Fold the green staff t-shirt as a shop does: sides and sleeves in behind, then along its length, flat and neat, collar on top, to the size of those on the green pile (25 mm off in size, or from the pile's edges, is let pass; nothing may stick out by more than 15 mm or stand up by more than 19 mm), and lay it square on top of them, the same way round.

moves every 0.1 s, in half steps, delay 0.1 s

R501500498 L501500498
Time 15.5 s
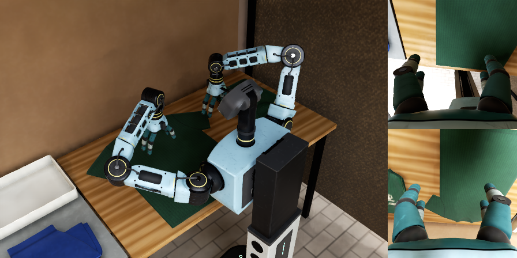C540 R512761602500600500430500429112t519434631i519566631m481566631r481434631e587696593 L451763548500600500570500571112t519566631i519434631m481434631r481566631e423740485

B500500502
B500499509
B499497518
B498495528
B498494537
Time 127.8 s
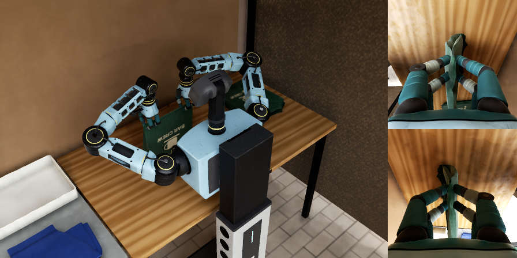C540 R478766614495600507562509422002t518489628i519507627m481508627r481488629e551727635 L438766582495600507438491578004t519511628i519491628m481491628r481510629e399732518

R514444482 L514446482e514460493
R514446484497500497500 L514446482e517458492
R514448484 L514448484498500499500e517458490
R512450483497500497500 L511450485496500498500e517460490
R511452485 L511452485e517462490
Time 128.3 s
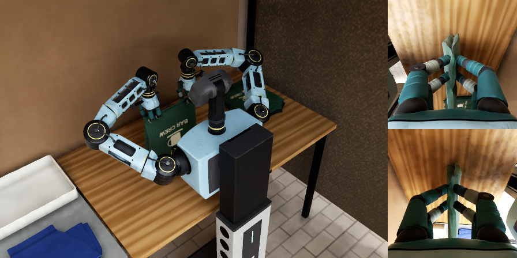C540 R481755611496600506562507422002t518489628i519507627m481508628r481488629e551722633 L441756579495600506438493578004t519511628i519491628m481491628r481510629e402723516

R510454487498500499500e500474485 L510452487e518464488
R509456489498500499500e504468482 L509456489498500499500e517468492
R507458490e504470482 L509458491e514474493
R506460492e500476485 L507460490e514474493
R506462492e501476483 L506462492e517472490
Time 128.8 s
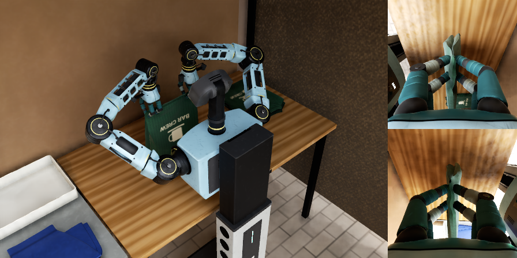C540 R482746609496600505562506422002t518489628i519507627m481508628r481488629e552716630 L443746577496600504438494578004t519511628i519491628m481491628r481510629e405716514

R506462492e504474482 L505462494e517474490
R506464492e504474482 L506464492
R506466492e504476482 L506466492
R505468494e503478484 L505468494e513482495
R504470495e501478483 L504468495e517480492
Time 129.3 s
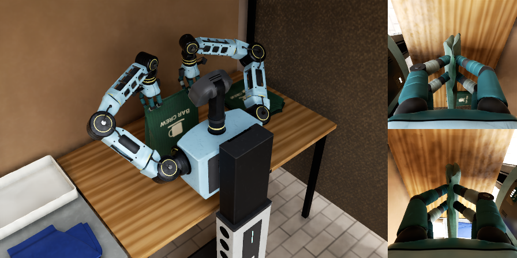C540 R483738608496600505562506422002t518489628i519507627m481508628r481488629e553711626 L444739576496600504438495578004t519511628i519491628m481491628r481510629e409711513

R504472495e501480483 L502472495e515480491
R503480497 L504480495e511486494
L502490496
R501496498
hold
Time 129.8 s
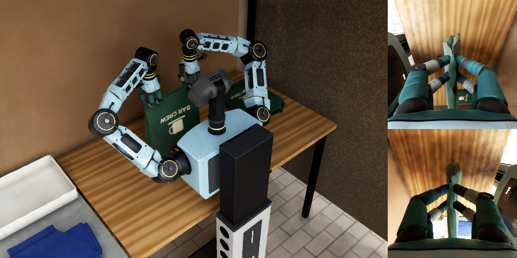C540 R484734607497600505562506422002t518489628i519507627m481508628r481488629e553708624 L444734575496600504438495578004t519511628i519491628m481491628r481510629e411708511

hold
hold
hold
hold
R503498497
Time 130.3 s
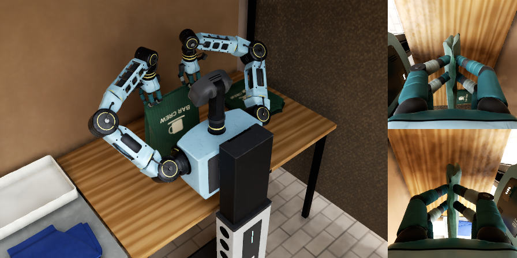C540 R484734607497600505562506422002t518489628i519507627m481508628r481488629e553708624 L444734575496600504438495578004t519511628i519491628m481491628r481510629e411708511

hold
hold
hold
Lm500532477
hold
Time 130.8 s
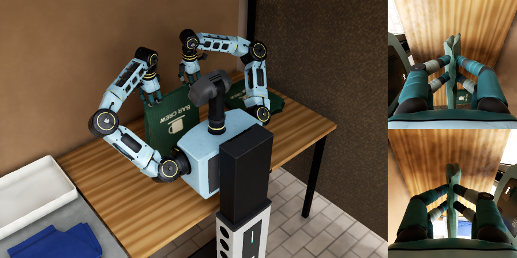C540 R484734607497600505562506422002t518489628i519507627m481508628r481488629e553708624 L444734575496600504438495578004t519511628i519491628m481491628r481510629e411708511

hold
hold
hold
hold
hold
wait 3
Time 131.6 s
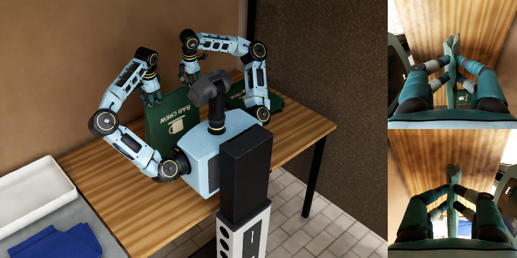C540 R484734607497600505562506422002t518489628i519507627m481508628r481488629e553708624 L444734575496600504438495578004t519511628i519491628m481491628r481510629e411708511

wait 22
Li500533477
hold
hold
hold
hold
hold
hold
hold
hold
hold
hold
hold
hold
hold
hold
hold
hold
hold
hold
hold
hold
hold
B500496499
B501488498
B503477497
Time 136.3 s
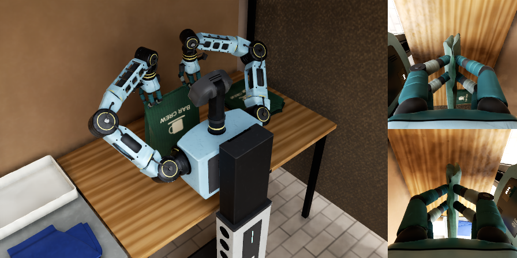C540 R485734608497600505562506422002t518489628i519507627m481508628r481488629e555708625 L445734576497600504438494578004t519511628i519491628m481491628r481510629e412708513

L510498507500500500500 B504467495
B505459494
B506451492
L503498497 B507445492
B507439491
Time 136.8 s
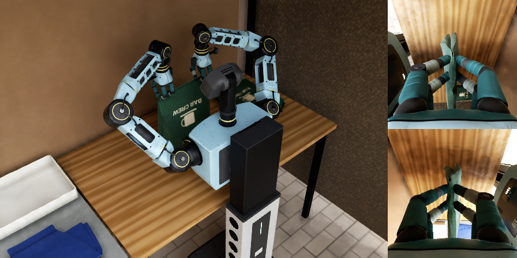C540 R501734623497600505561506421002t518489628i519507627m481508628r481488629e574708640 L460734592497600504439495579004t519511628i519491628m481491628r481510629e428708532

B507436490
B507434489
B507433490
B507433490
B507436490
